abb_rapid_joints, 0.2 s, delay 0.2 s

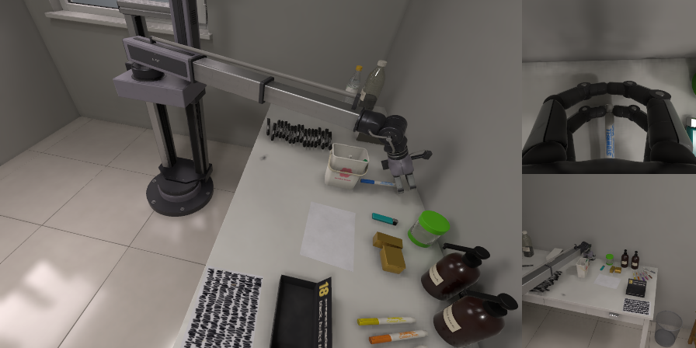R joints -71 305 318 12 -59 68, 410 1174 38, 0 54 -84, 100 0 0, 0, tips 18 -7 129, 18 3 129, -18 12 129, -18 -12 129. Torso joints 665. Camera 1107 750 606, -73 -10 -67, -21 98 7
MoveAbsJ [-70.9,304.7,317.5,11.8,-59.4,67.8], vmax, fine, tool0;
g_MoveTo 0.0;
Set_thumb [18.4,-7.1,129.4];
Set_index [18.4,3.5,129.3];
Set_middle [-18.4,12.0,128.9];
Set_ring [-18.4,-11.8,128.9];
Set_torso [665.4];

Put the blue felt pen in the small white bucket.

MoveAbsJ [-70.9,303.2,316.0,12.2,-58.5,67.5], vmax, fine, tool0;
Set_thumb [18.4,0.0,124.7];
Set_index [18.4,-8.2,121.9];
Set_middle [-18.4,0.8,123.2];
Set_ring [-18.4,-0.7,123.1];
Set_torso [714.0];
